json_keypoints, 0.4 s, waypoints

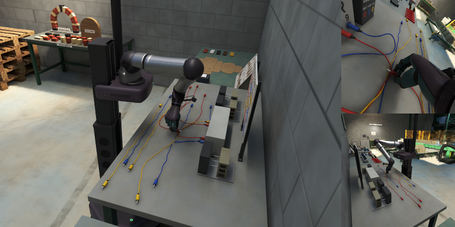R 313 6 30, 11 -3 -99, -33 -95 0, 8, tips 15 35 124, 24 60 125, 6 57 125, -10 40 61, -21 40 55. Base. Camera 400 -1215 855, -9 86 -51, 99 13 5
{"arm": {"points": [299.6, 10.0, 149.6, 317.2, 19.5, 30.4, 308.0, -7.4, 30.3], "thumb": [15.2, 35.2, 124.1], "index": [23.8, 60.1, 125.5], "middle": [5.7, 57.1, 125.2], "ring": [-10.0, 40.3, 61.1], "little": [-20.9, 39.8, 55.1]}, "base": [0.0, 0.0, 0.000]}

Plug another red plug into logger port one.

{"arm": {"points": [318.7, 39.5, 191.5, 332.0, 45.5, 72.0, 326.3, 26.4, 72.1], "thumb": [16.2, 48.2, 120.1], "index": [22.8, 54.0, 123.3], "middle": [5.7, 50.1, 122.2], "ring": [-10.0, 41.2, 57.5], "little": [-21.2, 40.5, 52.6]}, "base": [-0.1, 0.0, 0.000]}
